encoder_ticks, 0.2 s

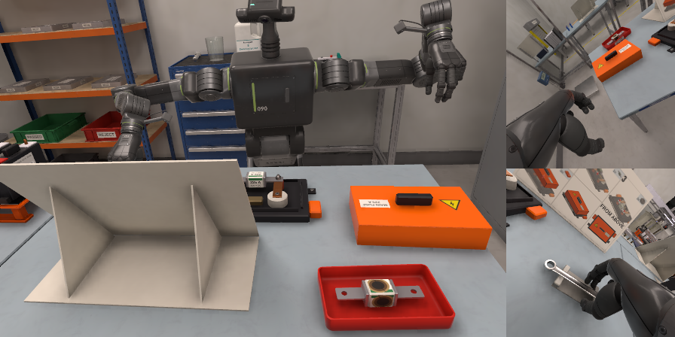R joints 139 100 -125 128 -121 62 -139, 433 -416 24, 13 -4 -99, 99 -9 13, 28, tips 15 25 124, 24 68 126, 6 69 126, -10 40 66, -21 39 59. L joints 129 100 -74 121 95 -96 22, 334 442 193, 0 0 -100, -100 0 0, 58, tips 15 -10 124, 24 -83 125, 7 -83 125, -10 -41 66, -21 -39 59. Torso joints 180. Base. Camera 1242 -24 467, -89 -5 -46, -2 100 -8
3632,3182,625,3509,669,2757,462,28,15,25,124,24,68,126,6,69,126,-10,40,66,-21,39,59,3510,3186,1208,3426,3134,952,2296,58,15,-10,124,24,-83,125,7,-83,125,-10,-41,66,-21,-39,59,180,0,0,2048

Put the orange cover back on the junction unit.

3646,3173,668,3506,715,2798,445,28,15,25,124,24,69,126,6,68,125,-10,40,66,-21,39,59,3488,3148,1193,3420,3114,983,2323,45,15,-19,124,23,-75,125,6,-75,125,-10,-41,66,-21,-39,59,180,0,0,2048
